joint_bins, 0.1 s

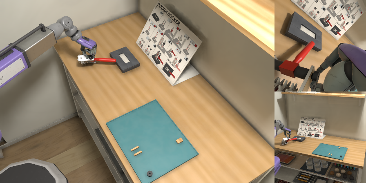R joints -10 89 157 -37 -77 52, 736 19 118, -17 -17 -97, 74 -67 -2, 5, tips 15 28 122, 16 62 122, 7 33 70, -8 29 64, -17 30 57. Torso joints 708. Base. Camera 133 -940 1172, 45 44 -78, 70 -71 0

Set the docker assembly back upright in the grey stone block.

126 128 136 125 123 127 0 128 129 128 128 127 128 128 128 128 129 129 129 128 129 129 128 128 128 128
